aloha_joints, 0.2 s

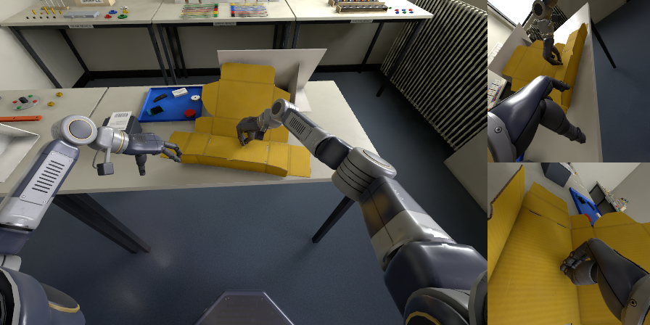R joints 4 68 -69 26 96 -48 -54, 682 -2 866, 5 8 -100, 52 85 10, 0, tips 16 48 122, 24 47 124, 5 43 121, -10 43 56, -22 42 51. L joints 67 59 -73 89 86 -73 -51, 501 261 952, 11 -2 -99, -47 88 -7, 96, tips 15 12 123, 24 -102 126, 6 -106 125, -10 -40 66, -21 -39 60. Torso joints 608. Base. Head 0 52. Camera 107 2 1463, 62 0 -78, 0 -100 0
[1.176, 1.038, -1.281, 1.554, 1.500, -1.275, -0.886, 1.00, 0.015, 0.012, 0.123, 0.024, -0.102, 0.126, 0.006, -0.106, 0.125, -0.010, -0.040, 0.066, -0.021, -0.039, 0.060, 0.066, 1.186, -1.202, 0.453, 1.670, -0.841, -0.940, 0.00, 0.016, 0.048, 0.122, 0.024, 0.047, 0.124, 0.005, 0.043, 0.121, -0.010, 0.043, 0.056, -0.022, 0.042, 0.051, 0.608, 0.000, 0.000, 0.000, 0.002, 0.901]

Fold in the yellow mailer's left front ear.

[1.154, 0.996, -1.294, 1.446, 1.504, -1.269, -1.036, 1.00, 0.015, 0.012, 0.123, 0.024, -0.105, 0.125, 0.006, -0.106, 0.125, -0.010, -0.041, 0.066, -0.021, -0.039, 0.060, 0.054, 1.178, -1.200, 0.429, 1.671, -0.838, -0.959, 0.00, 0.020, 0.076, 0.105, 0.019, 0.033, 0.117, 0.004, 0.034, 0.115, -0.011, 0.043, 0.056, -0.022, 0.042, 0.051, 0.607, 0.000, 0.000, 0.000, 0.004, 0.898]
